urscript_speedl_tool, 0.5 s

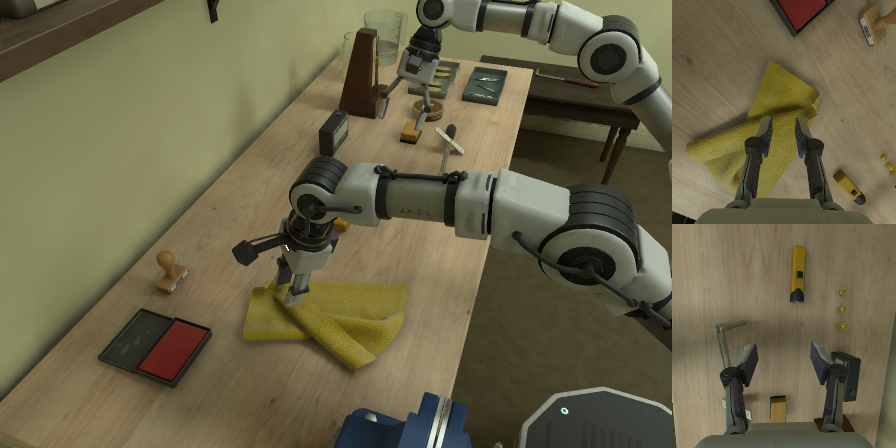R 124 529 952, -28 93 -25, -93 -21 30, 67. L -85 602 553, -28 95 11, -42 -23 88, 30. Camera 687, -1 65 76, 100 2 0

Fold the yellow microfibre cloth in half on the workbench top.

speedl(in_tool([0.001, 0.000, 0.000, 0.00, 0.00, 0.00]), a=5) # right
rq_move(77) # right
speedl(in_tool([-0.033, -0.138, -0.022, 0.21, -0.26, 0.59]), a=5) # left
rq_move(176) # left
